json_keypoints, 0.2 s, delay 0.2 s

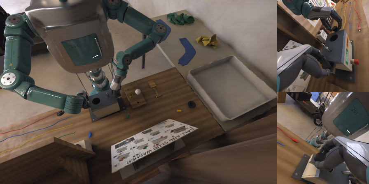R 419 -98 168, 0 2 -100, -99 17 1, 35, tips 15 22 124, 24 72 125, 7 71 125. L 420 100 170, -1 0 -100, -71 71 0, 30, tips 15 -24 124, 23 -70 125, 6 -68 125. Base. Camera 852 53 863, -47 21 -86, 40 92 0
{"right": {"points": [420.0, -100.0, 287.5, 446.3, -102.5, 167.4, 392.6, -93.2, 167.8], "thumb": [15.4, 21.8, 124.4], "index": [23.9, 71.5, 125.2], "middle": [6.5, 71.0, 125.4]}, "left": {"points": [421.0, 100.3, 289.8, 402.6, 117.7, 169.9, 437.7, 82.7, 169.7], "thumb": [14.9, -24.5, 124.1], "index": [23.5, -69.8, 125.0], "middle": [6.1, -68.3, 125.2]}, "base": [0.0, 0.0, 0.000]}

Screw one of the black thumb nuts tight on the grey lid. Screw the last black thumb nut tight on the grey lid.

{"right": {"points": [420.1, -98.6, 288.0, 441.0, -99.6, 168.0, 399.2, -97.7, 168.0], "thumb": [15.4, 28.5, 124.5], "index": [24.0, 67.4, 125.3], "middle": [6.5, 63.1, 125.3]}, "left": {"points": [420.6, 99.7, 289.7, 411.6, 120.1, 169.8, 429.1, 80.1, 169.6], "thumb": [15.0, -27.5, 123.7], "index": [23.5, -64.4, 125.0], "middle": [6.6, -64.2, 125.3]}}
